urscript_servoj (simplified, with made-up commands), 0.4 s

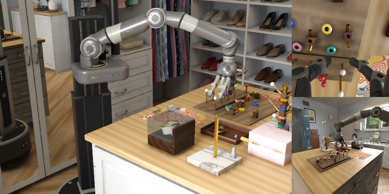R joints -62 60 -8 52 -16 82 93, 447 621 110, 0 -1 -100, 47 -88 1, 43, tips 0 -34 176, 30 122 159, 0 32 178, -30 122 159. Torso joints 850. Base. Camera 2207 -436 823, -89 31 -34, 33 94 -2
servoj([-1.0756, 1.0480, -0.1418, 0.9067, -0.2769, 1.4243, 1.6267])
rq_move(184)
set_thumb([0.000, -0.034, 0.176])
set_index([0.030, 0.122, 0.159])
set_middle([0.000, 0.032, 0.178])
set_ring([-0.030, 0.122, 0.159])
set_torso([0.850])
set_base([0.000, 0.000, 0.0000])

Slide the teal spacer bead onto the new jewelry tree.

servoj([-1.1090, 1.1428, -0.1349, 0.8450, -0.2538, 1.3724, 1.6880])
set_index([0.030, 0.125, 0.156])
set_ring([-0.030, 0.125, 0.156])
set_base([0.000, 0.000, 0.0001])
